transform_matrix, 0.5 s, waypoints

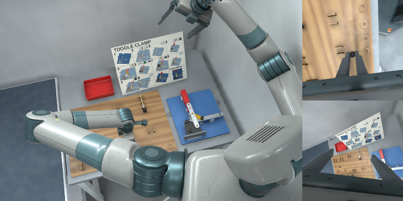R 682 222 557, 23 43 -87, -2 -89 -45, 128. L 355 396 78, 0 0 -100, -93 -38 0, 17. Camera -100 211 1292, 50 8 -86, 13 -99 -1
right matrix: 0.972 -0.023 0.235 0.682 -0.124 -0.895 0.429 0.222 0.200 -0.446 -0.872 0.557; gripper: 0.128
left matrix: 0.375 -0.927 0.003 0.355 -0.927 -0.375 0.000 0.396 0.001 -0.003 -1.000 0.078; gripper: 0.017

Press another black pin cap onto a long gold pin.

right matrix: 0.972 -0.023 0.234 0.683 -0.124 -0.895 0.429 0.221 0.199 -0.446 -0.872 0.557
left matrix: 0.372 -0.928 0.000 0.434 -0.928 -0.372 0.001 0.197 -0.001 0.000 -1.000 0.109; gripper: 0.000
